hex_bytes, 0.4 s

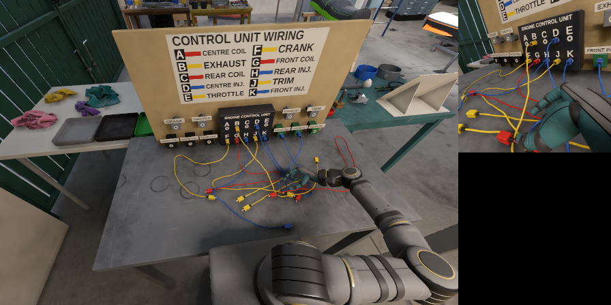R 238 648 399, -76 57 -31, -37 0 93, 19, tips 13 17 104, 12 62 105, 5 37 62. Base. Head -8 49. Camera 707, 0 75 66, 100 0 0

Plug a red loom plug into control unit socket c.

82C80085F7D180081FCAA7FC8298058017EA800800800800800800800800800
